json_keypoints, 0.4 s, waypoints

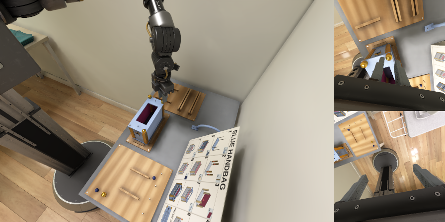R 337 -153 516, 0 0 -100, 0 -100 0, 110. L 418 451 176, 1 -1 -100, 91 -42 1, 25. Camera 676 56 735, -29 50 -82, 85 53 2
{"right": {"points": [336.6, -153.4, 636.1, 336.6, -88.5, 516.0, 336.5, -218.5, 516.1]}, "left": {"points": [416.7, 451.3, 296.2, 438.0, 441.3, 176.5, 397.4, 460.0, 176.0]}}

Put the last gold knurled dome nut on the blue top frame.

{"right": {"points": [336.2, -153.7, 636.1, 336.3, -88.8, 516.1, 336.1, -218.8, 516.2]}, "left": {"points": [419.0, 365.5, 324.0, 441.2, 367.2, 204.0, 397.1, 363.9, 204.0]}}
